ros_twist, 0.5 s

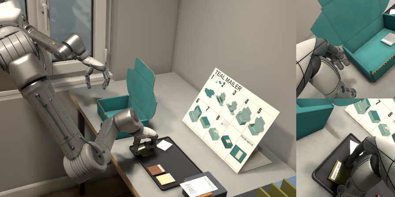R 564 -173 754, 1 0 -100, 98 22 1, 29, tips 14 17 126, 17 77 123, 7 47 81, -10 43 72. L 491 240 863, -5 -17 -98, -97 26 0, 53, tips 13 -16 134, 25 -85 136, 6 -86 135, -11 -86 131. Base. Camera -52 -1369 1775, 40 77 -50, 91 -42 8

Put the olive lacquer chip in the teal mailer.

right_twist: {linear: {x: 0.001, y: -0.002, z: 0.104}, angular: {x: 0.00, y: 0.00, z: 0.00}}
right_gripper: {position: 0.011}
right_thumb: {thumb_x: 0.001, thumb_y: 0.016, thumb_z: -0.005}
right_index: {index_x: 0.003, index_y: -0.015, index_z: -0.005}
right_middle: {middle_x: 0.000, middle_y: 0.000, middle_z: -0.010}
right_ring: {ring_x: 0.000, ring_y: 0.000, ring_z: -0.008}
left_twist: {linear: {x: 0.001, y: -0.001, z: 0.000}, angular: {x: 0.00, y: 0.00, z: 0.00}}
left_gripper: {position: 0.053}
left_thumb: {thumb_x: 0.000, thumb_y: 0.000, thumb_z: 0.000}
left_index: {index_x: 0.000, index_y: 0.000, index_z: 0.000}
left_middle: {middle_x: 0.000, middle_y: 0.000, middle_z: 0.000}
left_ring: {ring_x: 0.000, ring_y: 0.000, ring_z: 0.000}
cmd_vel: {linear: {x: 0.000, y: 0.000}, angular: {z: 0.000}}
